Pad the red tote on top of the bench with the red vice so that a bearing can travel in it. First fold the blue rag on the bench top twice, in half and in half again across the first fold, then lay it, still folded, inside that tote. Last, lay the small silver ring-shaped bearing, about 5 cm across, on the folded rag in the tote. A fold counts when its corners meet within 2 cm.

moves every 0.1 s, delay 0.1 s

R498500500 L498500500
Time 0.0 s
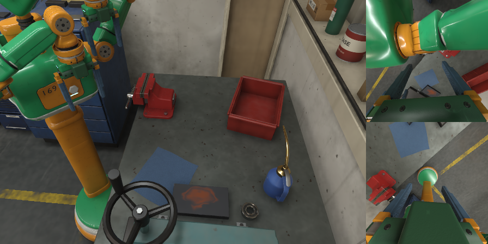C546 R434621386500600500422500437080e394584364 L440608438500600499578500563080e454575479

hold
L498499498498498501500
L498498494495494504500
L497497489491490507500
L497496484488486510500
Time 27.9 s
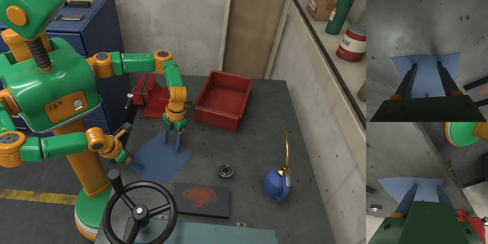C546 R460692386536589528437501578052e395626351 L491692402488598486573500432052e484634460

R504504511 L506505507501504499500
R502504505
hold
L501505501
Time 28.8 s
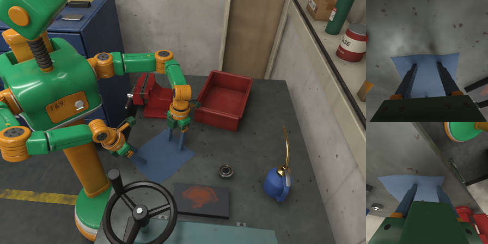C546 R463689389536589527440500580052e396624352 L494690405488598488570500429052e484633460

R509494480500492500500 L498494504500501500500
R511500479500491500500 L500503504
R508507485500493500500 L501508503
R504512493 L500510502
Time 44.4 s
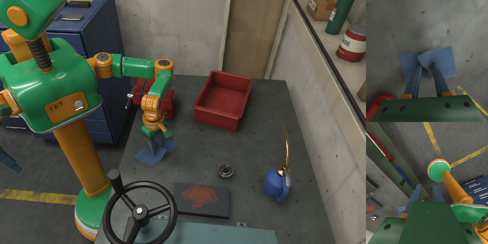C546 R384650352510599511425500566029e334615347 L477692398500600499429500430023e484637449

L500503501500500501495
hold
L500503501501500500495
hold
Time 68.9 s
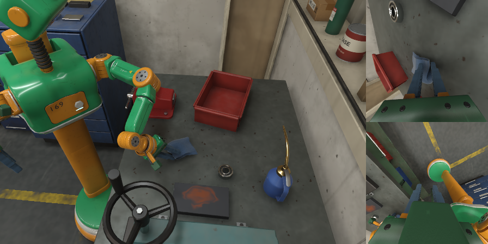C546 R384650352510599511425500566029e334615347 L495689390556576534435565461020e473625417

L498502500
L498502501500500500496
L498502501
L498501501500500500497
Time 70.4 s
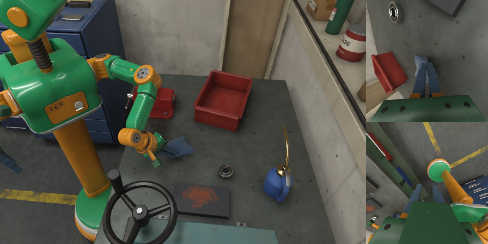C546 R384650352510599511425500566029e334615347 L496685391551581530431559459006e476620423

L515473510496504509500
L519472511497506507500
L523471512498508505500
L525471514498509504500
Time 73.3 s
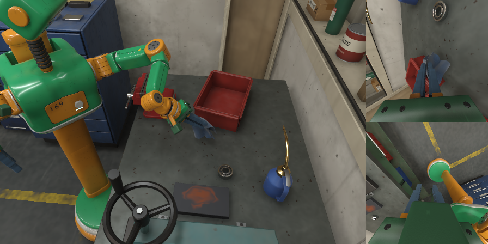C546 R384650352510599511425500566029e334615347 L522665405575562524441579482005e481615440

L491519488502500492500
L481518481
L477517478
L477516478
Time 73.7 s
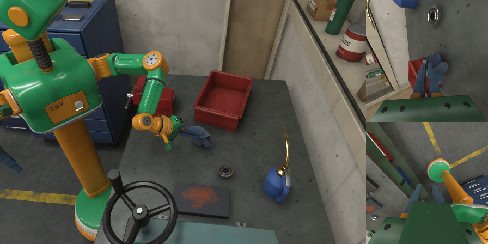C546 R384650352510599510425500566029e334615347 L517672399579555525447583483005e479618431

L478516479
L478515479
L479515480
L480514481
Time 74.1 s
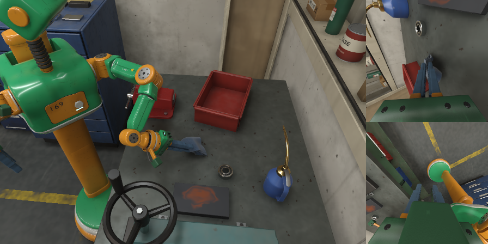C546 R384650352510599510425500566029e334615347 L507680388579556526447583483005e473625417

L481513481
L482511482499501501500
L483510484
L485509486499501501500
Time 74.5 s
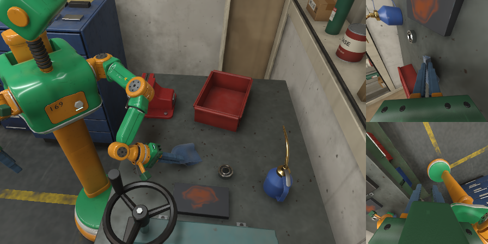C546 R384650352510599511425500566029e334615347 L500685380579556525446583483005e467629410

L486508486
L488506488
L492504493
hold
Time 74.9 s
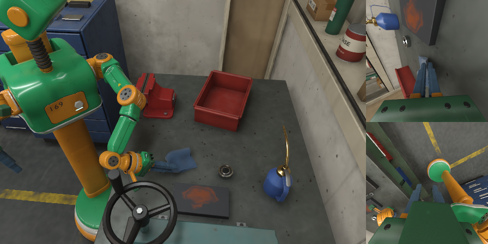C546 R384650352510599511425500566029e334615347 L494688374578557525446582483005e460633405

L500500501499500501500
L501500502
L501500502500500500500
hold
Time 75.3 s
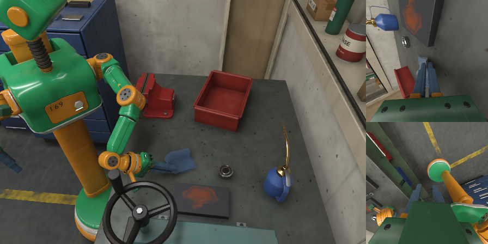C546 R384650352510599511425500566029e334615347 L494688374578558524445581482005e460633405

L501498503
L505491508
L510482513499500501500
L513476518499499502500
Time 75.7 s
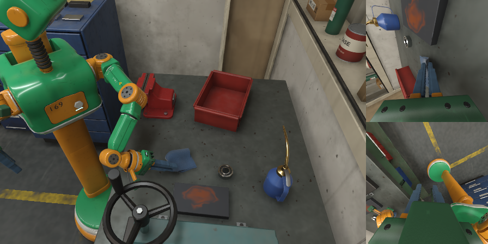C546 R384650352510599511425500566029e334615347 L495686376578558523445581483005e462632406

L516472521500499502500
L518468524500497502500
L520464528500494502500e512470522
L523459532500491501500e509468525
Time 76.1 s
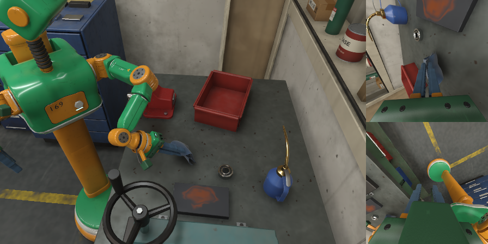C546 R384650352510599511425500566029e334615347 L502673384575561524442579480005e471622415

L526455535500490501500
L527455538500490502500
L528458540501490501500
L531464545501490500500
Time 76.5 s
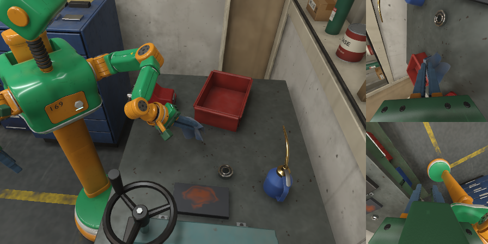C546 R384650352510599511425500566029e334615347 L515652401568565534442576471005e476608432

L534473550501489499500
L536483555501489498500
L537491558502489497500
L537496559502490497500
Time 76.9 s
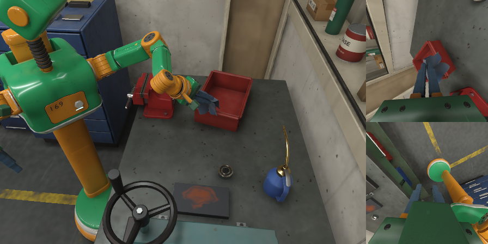C546 R384650352510599511425500566029e334615347 L530644423563564544448577463005e479608446

L536499559502490498500
L531504559502492498500
L526509557503495497500
L522515555503497497500
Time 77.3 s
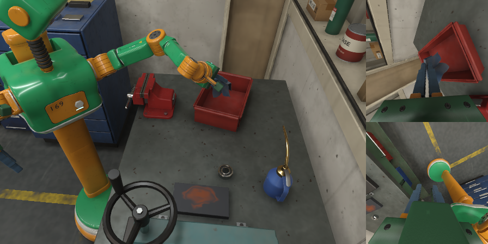C546 R384650352510599511425500566029e334615347 L544647448559562552453578459005e481613459

L519519553503499497500e499526532
L517521552502500497500e497530532
L515521552502499497500
L512520546503499497500
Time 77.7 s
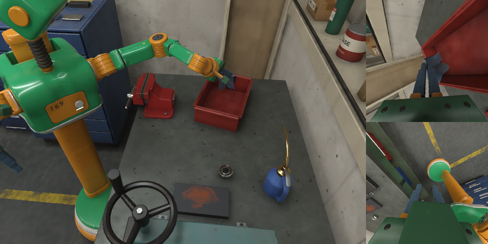C546 R384650352510599511425500566029e334615347 L551654467560560554456580460005e480622470

L509520535
L506518526
L504516519501500499500
L502509511
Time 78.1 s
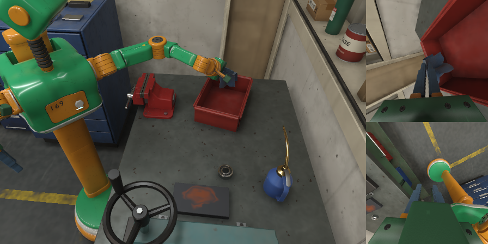C546 R384650352510599511425500566029e334615347 L556664482561557555458582462005e477629478

L500503505501500499500
hold
hold
hold
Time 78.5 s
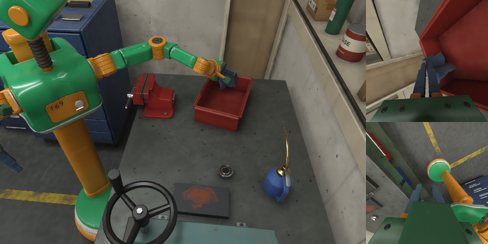C546 R384650352510599511425500566029e334615347 L556665483561556556458583462005e477630478

hold
L498499499
hold
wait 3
L499486501499500500500
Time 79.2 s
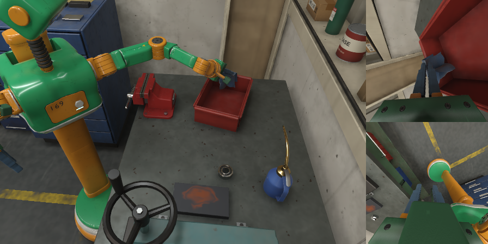C546 R384650352510599511425500566029e334615347 L556665483561556556458583462005e477630478

L500472503499500501500
L502461506499500501500
L504457511499499501500
L509467525501499499500
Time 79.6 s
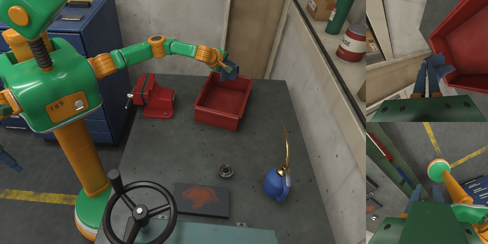C546 R384650352510599511425500566029e334615347 L557653484560559554456581460005e477628478

L515482539
L516500542503500497500
L513514534503500497500
L507527516
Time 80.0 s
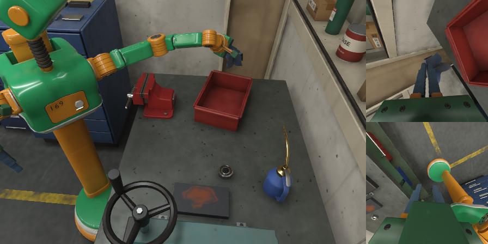C546 R384650352510599511425500566029e334615347 L563648499560558555458582461005e478625476

L500534496
L493528480
L489518471
L487513467
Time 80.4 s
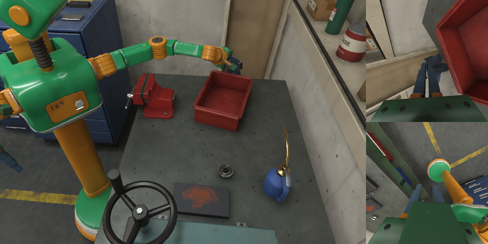C546 R384650352510599511425500566029e334615347 L563660496561555556459583463005e477629477

L488512467
L492516474
L495522482498500501500
L496525487
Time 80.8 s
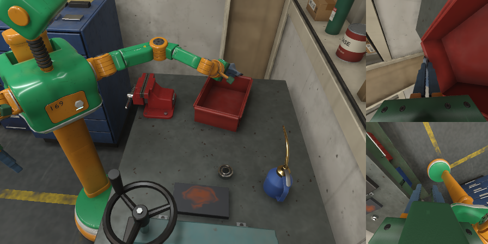C546 R384650352510599510425500566029e334615347 L560667484561555556459583463005e478629475

L496525488498501502500
L495526487497501503500
L496525486496500503500
L496522483496500504500
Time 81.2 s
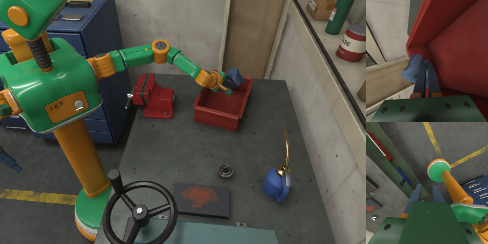C546 R384650352510599510425500566029e334615347 L558680477560559555457581460005e481630470

L494518481495500505500
L492512477494500506500
L491507475493500507500
L490503474492500509500
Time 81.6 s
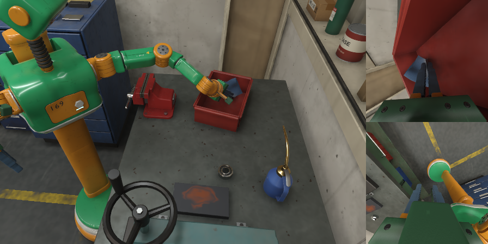C546 R384650352510599510425500566029e334615347 L556685469555566550451575455005e482630466

L490501475491500510500
L490500476491500510500
L490500479492500509500
L494499488495500505500
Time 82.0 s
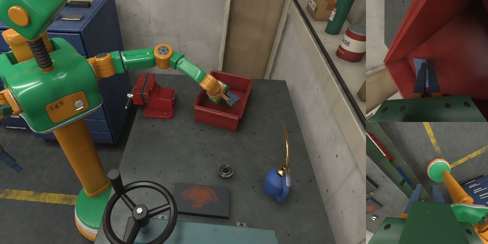C546 R384650352510599510425500566029e334615347 L552686457544581540440559446005e484629460

L497499496
hold
hold
hold
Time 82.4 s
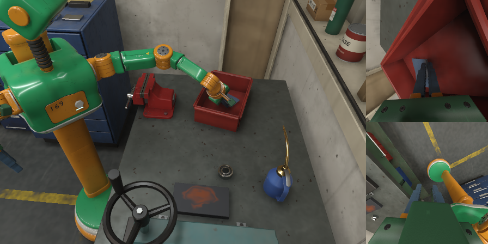C546 R384650352510599511425500566029e334615347 L552686456543582539439558445005e484629460

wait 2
L493499502499498500500
L488498503499497500500
L486498504499497501500
L487500504499496502500
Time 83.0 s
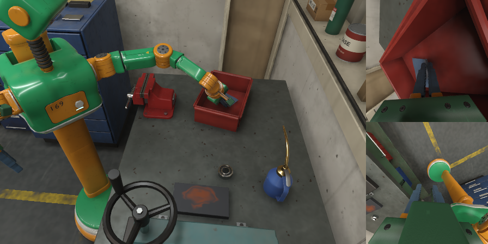C546 R384650352510599511425500566029e334615347 L550686456542582539441558444005e483628462

L492501502
L496500500
hold
hold
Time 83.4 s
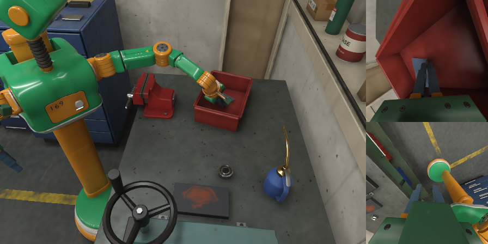C546 R384650352510599511425500566029e334615347 L546686457540583540442556441005e483628464

L501499504500500500537
L504498506
L505498506499500501500
L504497506498500501500
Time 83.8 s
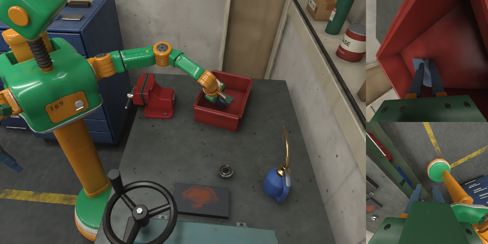C546 R384650352510599511425500566029e334615347 L548685459539583540442556441037e483628464

L501498503498500501500
L499497500498500502500
L498489499498500503500
L497480501496499504500
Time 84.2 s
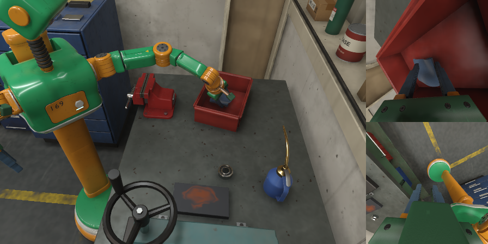C546 R384650352510599511425500566029e334615347 L549684459536586537440552439042e483627463

L494476507492495506500
L489478512490491509500
L487484512490490509500
L488490510492491507500
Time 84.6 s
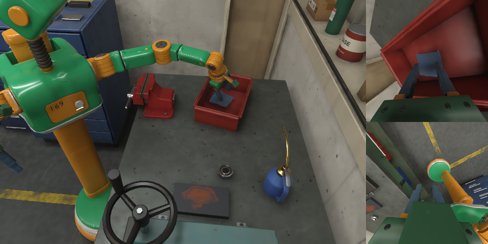C546 R384650352510599511425500566029e334615347 L547676462526592529440539431042e483625462

L490493510494492506500
L491494509495493505500e503498470
L493497504497496502500e502499478
hold
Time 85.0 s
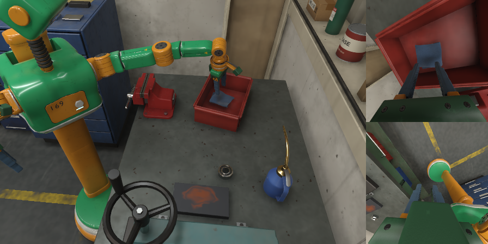C546 R384650352510599510425500566029e334615347 L543673466514597520446524419042e484623452

hold
hold
L495503499500499500510e499500524
L490508496499498500500
